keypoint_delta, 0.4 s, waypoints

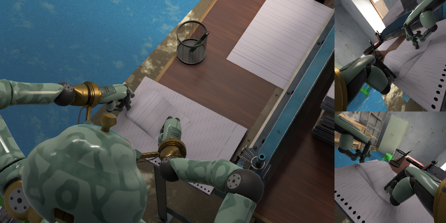R -22 1275 537, -25 92 31, 35 -21 91, 0, tips 18 37 67, 15 38 104, 5 36 62. L -114 1279 608, 30 95 -5, -81 23 -54, 0, tips 18 -37 68, 15 -39 104, 5 -37 63. Camera 1309, -1 91 42, 100 1 0

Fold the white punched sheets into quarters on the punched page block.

R498504502500500500500500500t500500500i498509502m500500500 L500504499500500498500500498t500500500i499491501m500500500
